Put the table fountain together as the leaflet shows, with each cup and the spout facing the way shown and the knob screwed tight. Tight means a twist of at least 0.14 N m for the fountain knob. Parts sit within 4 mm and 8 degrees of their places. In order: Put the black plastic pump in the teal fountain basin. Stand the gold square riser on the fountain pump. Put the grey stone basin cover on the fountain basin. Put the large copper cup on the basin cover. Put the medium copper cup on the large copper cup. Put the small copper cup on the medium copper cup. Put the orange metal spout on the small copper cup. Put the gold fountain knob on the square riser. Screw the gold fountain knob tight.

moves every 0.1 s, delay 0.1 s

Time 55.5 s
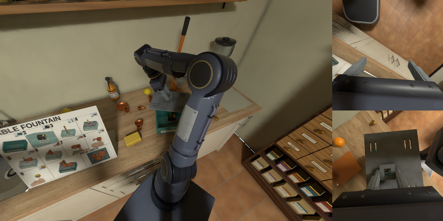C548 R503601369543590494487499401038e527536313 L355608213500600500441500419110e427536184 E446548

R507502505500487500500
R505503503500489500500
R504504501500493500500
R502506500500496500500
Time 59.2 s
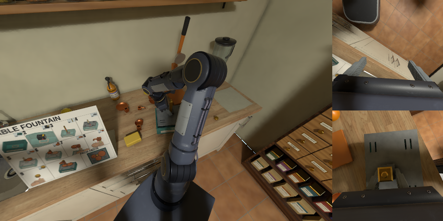C548 R506637372544590505511500401038e525540323 L356608213500600500441500419110e427536184 E446548

hold
hold
hold
R500500500
R500502500
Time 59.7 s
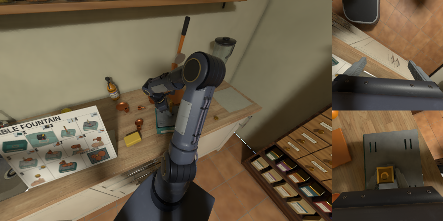C548 R506638372544590505511499401038e525540324 L356608213500600500441500419110e427536184 E446548

R501503500
R501503500
R501502499
R500503499
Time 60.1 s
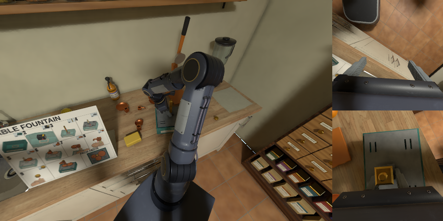C548 R506640372544590505511500401038e525541325 L356608213500600500441500419110e427536184 E446548

R501503499
R501503499
R501503499
R500502500
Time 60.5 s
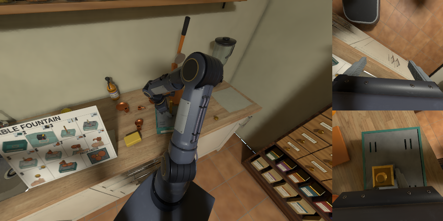C548 R506642372544590504511499401038e525541326 L356608213500600500441500419110e427536184 E446548

R500501500
R501501499
hold
R501502499
hold
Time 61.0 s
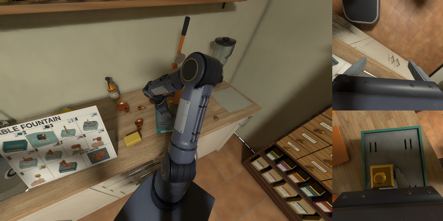C548 R506642372544589505511500401038e524542327 L355608213500600500441500419110e427536184 E446548

hold
R501502499500500500514
R501501499500500500512
hold
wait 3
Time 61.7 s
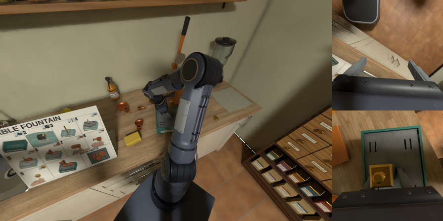C548 R506642372544589505511500401050e524542327 L355608213500600500441500419110e427536184 E446548

hold
R500499499500500500494
R498497498
R495492498
R492488498
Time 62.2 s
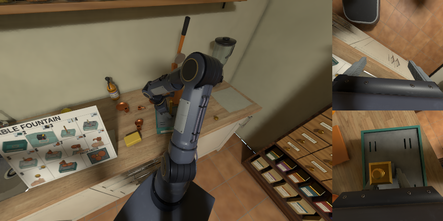C548 R505642372545589505511500401044e524542327 L355608213500600500441500419110e427536184 E446548

R489486498
R484484498500501501500
R479482499500503503500
R475483498500504506500
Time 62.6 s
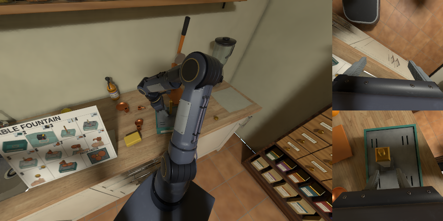C548 R499636371544590504510500401044e524541326 L355608213500600500441500419110e427536184 E446548

R471484499500505508500
R467485500500507510500
R465487501500508512500
R466490502501508513500
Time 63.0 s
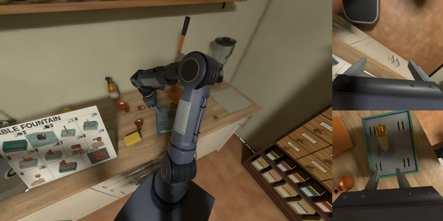C548 R486629371532595501501501400044e523541326 L356608213500600500441500419110e427536184 E446548

R469494504502508513500
R472497505503509513500
R475500507503509513500
R477502508504509514500
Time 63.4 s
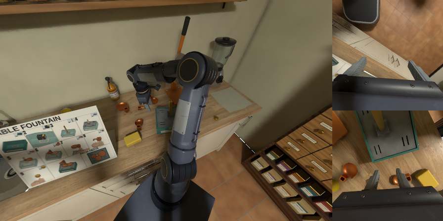C548 R473627373515599502489503401044e522541327 L356608213500600500441500419110e427536184 E446548

R478503509504509513500
R479503509504509513500
R477503509504509513500
R478502508504509513500
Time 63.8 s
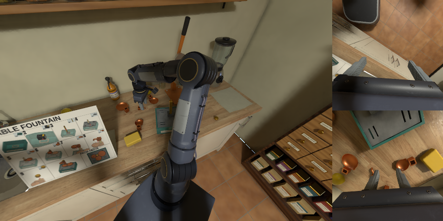C548 R464629377496600506475505403044e522541327 L356608213500600500441500419110e427536184 E446548

R477502508504509514500
R478502509505509514500
R478502509504509513500e502502504
R478501508504509513500e502503504
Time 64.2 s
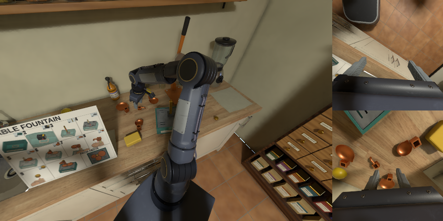C548 R454630381478597514461505408044e522542328 L356608213500600500441500419110e427536184 E446548

R478502508504509513500
R479504507505508513500
R480508508505508511500
R481511509505508510500
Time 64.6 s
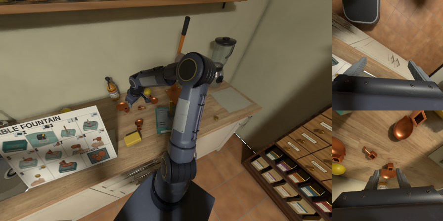C548 R444631385464590524449502414044e522543329 L356608213500600500441500419110e427536184 E446548

R482515509505507509500
R483517508505506508500
R483518507505505507500
R483518506505505507500
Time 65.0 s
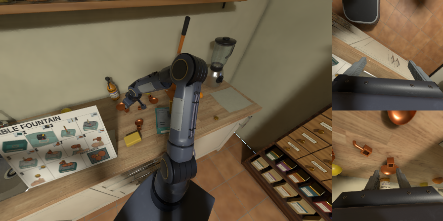C548 R436638389456583534440501420044e517545333 L356608213500600500441500419110e427536184 E446548

R486516504504504506500
R488513503504504505500
R492507503503503503500
R495504502
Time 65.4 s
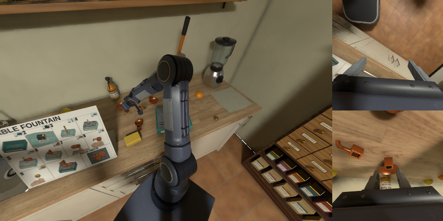C548 R430645391452577541436501423044e507546335 L356608213500600500441500419110e427536183 E446548

R499501502501501501500
hold
hold
hold
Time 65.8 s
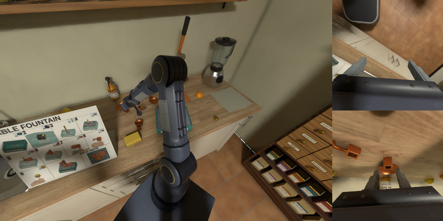C548 R429646392451576542435501424044e502545334 L356608213500600500441500419110e427536183 E446548

R501501500
R500503500
R498506500
R497509501
R497511501499500500500
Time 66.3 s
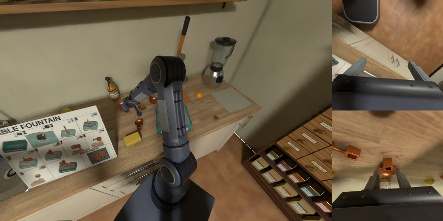C548 R429647392451576542435501424044e500546334 L356608213500600500441500419110e427536184 E446548

R497512501
R498512502
R497510500
R499506500
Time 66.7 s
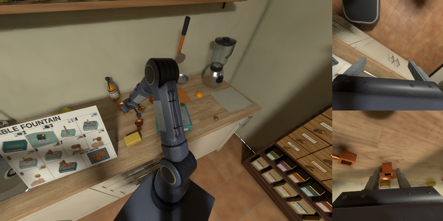C548 R427653393451577542435500424044e495548336 L356608213500600500441500419110e427536183 E446548

R500503499
R501501500
hold
hold
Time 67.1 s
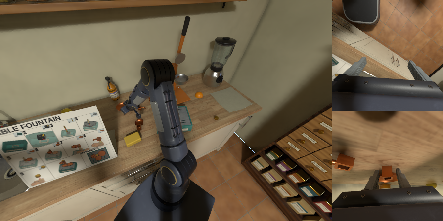C548 R427655393452577542435500424044e493549336 L356608213500600500441500419110e427536183 E446548

hold
R501499499500499500460
R501499499500499500460
R501499500500500500460
hold
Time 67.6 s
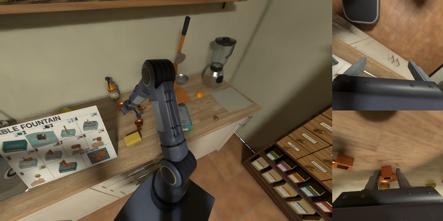C548 R427655393451577541435500424044e494549336 L356608213500600500441500419110e427536184 E446548

hold
R501500500500500500470
hold
hold
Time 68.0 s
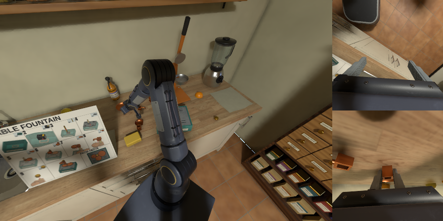C548 R426655393451577541435500424025e493549337 L356608213500600500441500419110e427536184 E446548

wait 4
R502497500
R502494500
R501488499
R501483499
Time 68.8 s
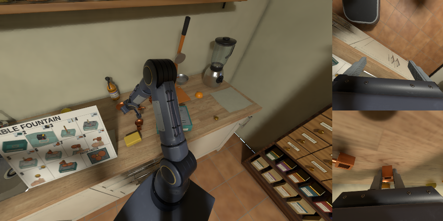C548 R427654393452577541435500424025e495549337 L356608213500600500441500419110e427536183 E446548

R503476499500501500500
R506472499500502500500
R510468499500504500500
R514466499500506500500
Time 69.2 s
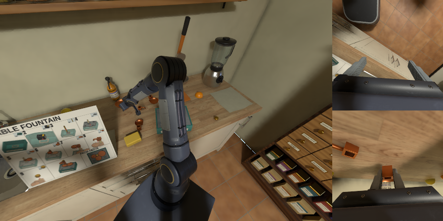C548 R428645392452577542434500425025e503546335 L356608213500600500441500419110e427536183 E446548

R519464498500509500500
R524463498500511500500
R526462498500512500500
R527461498500513500500
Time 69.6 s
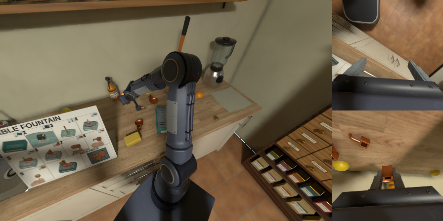C548 R435630392458577547425500433025e512540326 L356608213500600500441500419110e427536183 E446548

R527461497500513500500
R526464497500513500500
R526470498500514500500
R525475498501515500500
